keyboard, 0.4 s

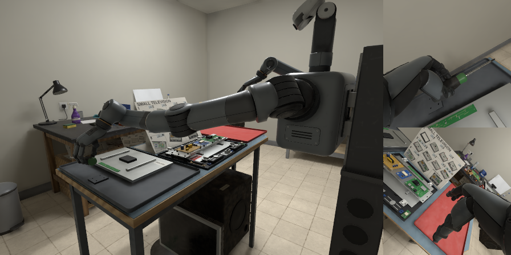R 336 103 1224, 0 100 0, -89 0 46, 96, tips 17 -13 122, 29 106 123, 6 107 125, -18 107 121. L -426 295 788, -15 98 13, 64 0 77, 25, tips 17 -26 123, 25 -67 125, 6 -68 125, -14 -62 121. Base. Camera 370, 0 22 98, 100 1 0

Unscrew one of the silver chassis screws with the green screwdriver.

R> r39 L> r39 x15
